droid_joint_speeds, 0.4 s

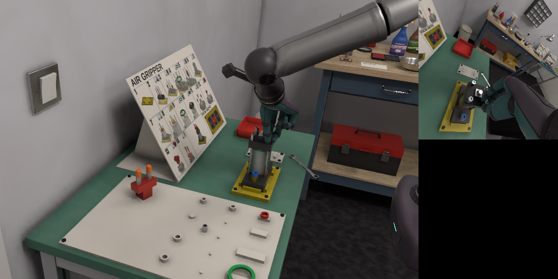R joints -7 22 7 96 -33 85 131, 471 -17 149, 1 1 -100, -31 -95 -1, 0, tips 15 39 124, 24 54 126, 6 54 125, -10 40 60, -21 39 54. Torso joints 633. Base. Camera 345 881 588, 27 -85 -46, -94 -33 6

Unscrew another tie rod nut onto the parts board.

[0.21, -0.53, 0.05, 0.65, -0.34, -1.24, -1.39, 1.00, -0.003, 0.000, 0.001, -0.002, -0.004, -0.001, 0.000, 0.000, 0.000, 0.000, 0.001, -0.004, -0.001, 0.003, -0.006, 0.000, 0.000, 0.000, 0.000]
